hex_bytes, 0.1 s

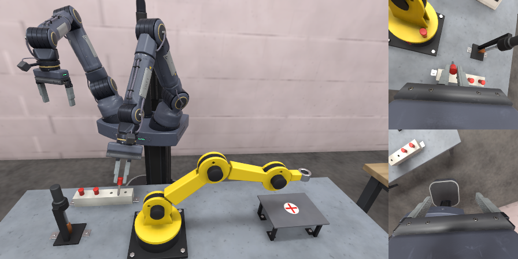R -516 284 759, 0 100 0, -97 0 23, 110. L -227 471 537, -10 86 -49, -94 -24 -23, 17. Base. Camera 593, 2 45 89, 100 -5 0

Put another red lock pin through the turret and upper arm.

80080080080080080000083A7C180D7AC8CF7A3FEF800800800
